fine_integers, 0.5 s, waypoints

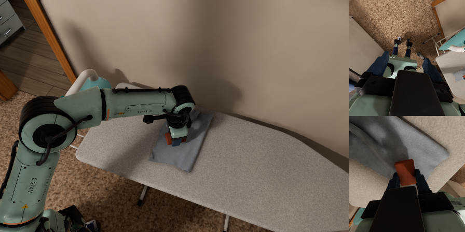R 48 -653 933, 0 0 -100, -98 22 1, 44. L 297 -21 1184, 0 0 -100, 0 -100 0, 94. Camera -203 -475 1596, 43 -28 -86, -45 -89 7
4834,-65318,93320,19587,-24544,-92,4392,29660,-2122,118400,31391,12,-35,9400

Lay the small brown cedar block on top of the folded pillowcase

3974,-67387,89819,19602,-24524,-7,3411,29657,-2091,118413,31394,15,-41,9400
